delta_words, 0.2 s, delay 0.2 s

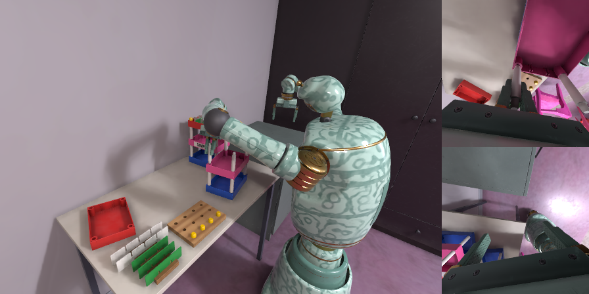R 396 376 1251, 0 100 -1, 96 0 -27, 110. L -36 452 911, -13 95 -27, 89 0 -45, 17. Base. Camera 679, 2 42 91, 100 -4 0

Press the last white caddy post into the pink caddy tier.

R right 0 L down 10 tipaway 0 close 17
